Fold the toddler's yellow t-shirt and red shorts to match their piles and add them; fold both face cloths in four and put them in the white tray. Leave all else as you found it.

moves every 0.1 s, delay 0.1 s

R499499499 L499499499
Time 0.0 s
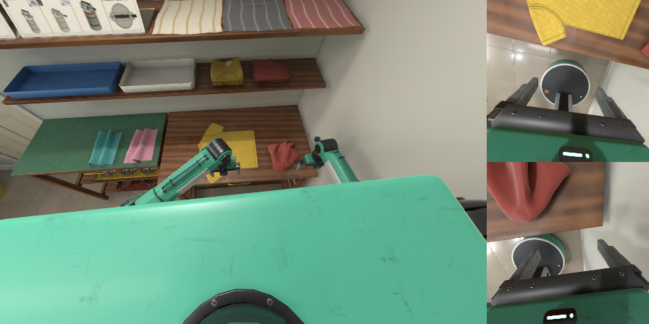C564 R588708342500600500599500511110e605642250 L476682322500600500599500511110e405642264

B503504500
B510513500
B519525500
B528535500
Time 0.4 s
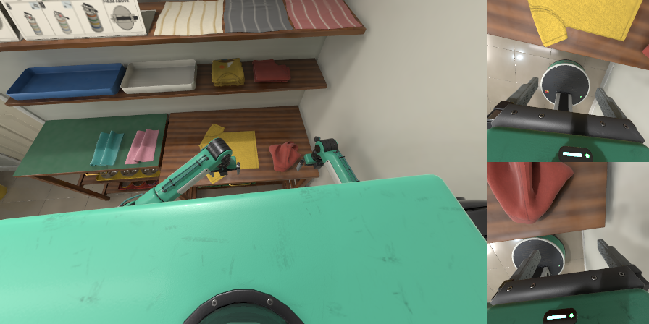C564 R586708343500600500599500511110e604642251 L474682323499600500599501511110e404642264

B534542500
B536545499
B534544499
B530539500
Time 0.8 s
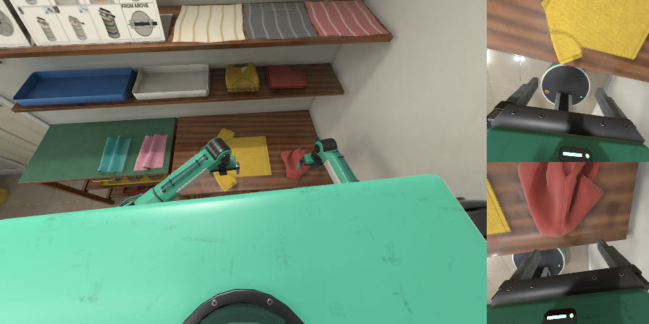C564 R588708341500600500599500511110e606642250 L476682321500600499599500511110e406642263

B523530500
B514518500
hold
hold
